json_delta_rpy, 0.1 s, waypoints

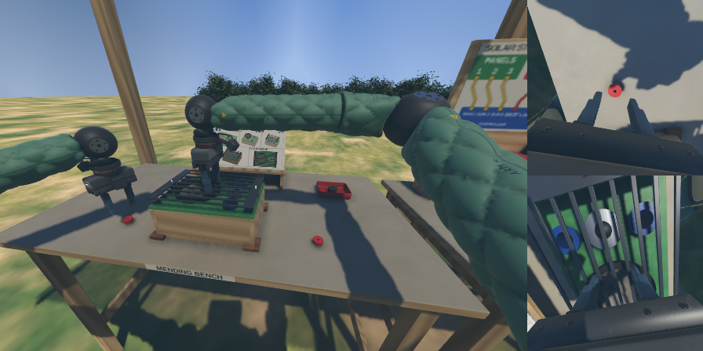R 626 202 141, 0 0 -100, -100 8 0, 54. L 594 496 64, 0 0 -100, 93 -37 0, 46. Camera 153 12 397, 90 6 -42, 7 -100 0

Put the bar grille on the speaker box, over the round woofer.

{"right": {"position": {"x": -0.4, "y": 0.1, "z": -4.3}, "rotation": {"roll": 0.2, "pitch": 0.0, "yaw": 0.8}, "grip": 0.54}, "left": {"position": {"x": -0.6, "y": 0.4, "z": 0.1}}}
